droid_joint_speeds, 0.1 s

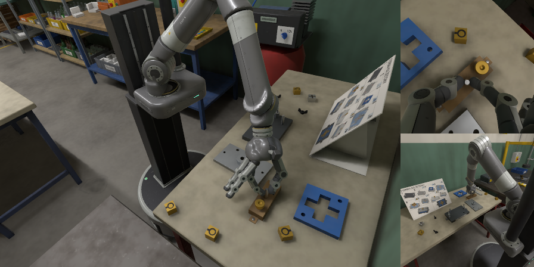R joints -42 39 -42 116 4 14 123, 651 -23 65, 41 -32 -86, -53 -84 6, 9, tips 0 -18 176, 30 124 157, 0 14 178, -30 121 161. Torso joints 711. Base. Camera 907 -425 725, -62 43 -66, 64 76 -10

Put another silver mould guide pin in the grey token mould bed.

[-0.02, -0.02, -0.02, 0.00, -0.02, 0.03, 0.00, 1.00, 0.000, 0.045, -0.021, 0.000, 0.000, 0.000, 0.000, -0.071, -0.043, 0.000, -0.042, 0.032, 0.000, 0.000, 0.000, 0.00]
